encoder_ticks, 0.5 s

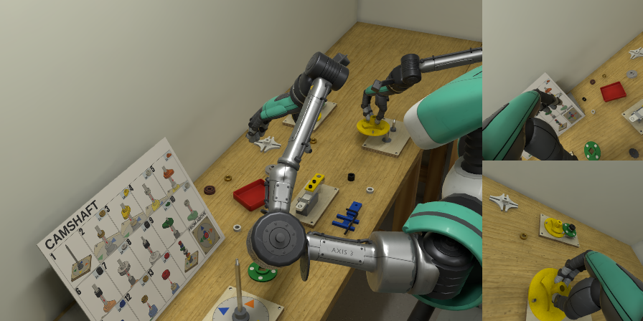R joints 29 115 -25 121 74 -49 60, 470 -443 100, 0 0 -100, 91 -41 0, 15, tips 15 32 124, 24 61 125, 7 62 126, -10 43 56, -22 41 51. L joints 111 36 -54 111 75 -115 65, 460 97 332, 0 0 -100, -100 0 0, 96, tips 15 12 123, 21 -106 124, 4 -106 125, -13 -107 122, -28 -104 102. Torso joints 181. Base. Camera -103 1050 1059, 47 -67 -57, -83 -55 -4
2375,3354,1758,3426,2895,1490,2734,15,15,32,124,24,61,125,7,62,126,-10,43,56,-22,41,51,3313,2456,1438,3317,2901,739,2790,96,15,12,123,21,-106,124,4,-106,125,-13,-107,122,-28,-104,102,181,0,0,2048

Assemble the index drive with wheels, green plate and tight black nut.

2404,3403,1683,3457,2844,1462,2905,0,17,52,117,22,50,121,6,50,121,-10,42,56,-21,41,51,3313,2456,1438,3317,2901,739,2790,96,15,12,123,21,-106,124,4,-106,125,-13,-107,122,-28,-104,102,181,0,0,2048
